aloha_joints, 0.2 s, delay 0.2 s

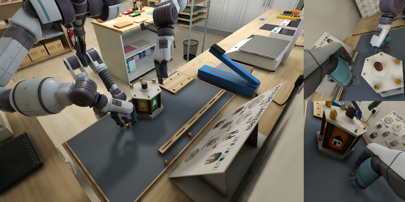R joints 74 56 -55 110 71 -56 -6, 694 -193 37, 2 2 -100, 63 77 3, 16, tips 22 33 153, 23 84 155, 9 54 93. L joints 140 37 -118 108 85 -36 28, 728 9 205, 1 -1 -100, -67 74 -1, 16, tips 22 -33 153, 23 -84 155, 9 -54 93. Torso joints 425. Base. Camera 1161 -437 610, -57 49 -66, 70 71 -7
[2.448, 0.652, -2.062, 1.891, 1.486, -0.629, 0.488, 0.13, 0.022, -0.033, 0.153, 0.023, -0.084, 0.155, 0.009, -0.054, 0.093, 1.300, 0.979, -0.965, 1.912, 1.245, -0.972, -0.112, 0.13, 0.022, 0.033, 0.153, 0.023, 0.084, 0.155, 0.009, 0.054, 0.093, 0.425, 0.000, 0.000, 0.000]

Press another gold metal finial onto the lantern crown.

[2.354, 0.582, -1.994, 1.686, 1.640, -0.632, 0.238, 0.13, 0.022, -0.032, 0.153, 0.023, -0.084, 0.155, 0.009, -0.054, 0.093, 1.298, 0.977, -0.966, 1.909, 1.245, -0.968, -0.114, 0.14, 0.022, 0.033, 0.153, 0.023, 0.084, 0.155, 0.009, 0.054, 0.093, 0.427, 0.000, 0.000, 0.000]
